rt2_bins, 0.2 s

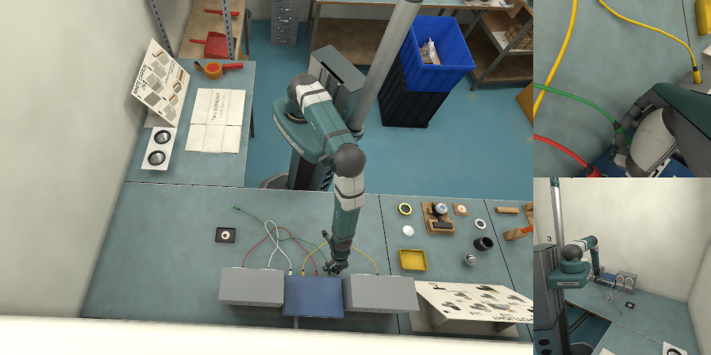R 231 531 38, 64 9 -76, -70 47 -54, 2, tips 17 34 106, 18 57 108, 7 45 63. Base. Camera 563 559 1267, -25 -40 -88, -85 52 1

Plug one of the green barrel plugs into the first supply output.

0 130 129 126 112 133 128 255 128 128 128 128 128 128 128 128 128 128 128 128
